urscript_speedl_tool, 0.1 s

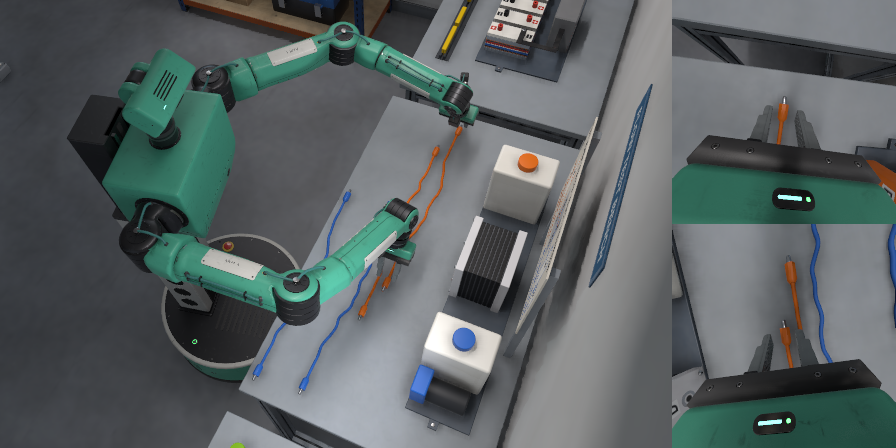R 42 1503 708, -17 92 -35, -90 0 43, 34. L 294 1502 1234, 17 92 35, 89 0 -46, 34. Base. Camera 1564, -6 86 50, 100 7 0

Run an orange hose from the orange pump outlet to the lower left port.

speedl(in_tool([-0.004, -0.001, 0.001, 0.02, -0.03, 0.07]), a=5) # right
rq_move(169) # right
speedl(in_tool([-0.005, -0.005, 0.000, -0.01, -0.04, -0.08]), a=5) # left
rq_move(170) # left
set_base([0.000, 0.000, 0.00])
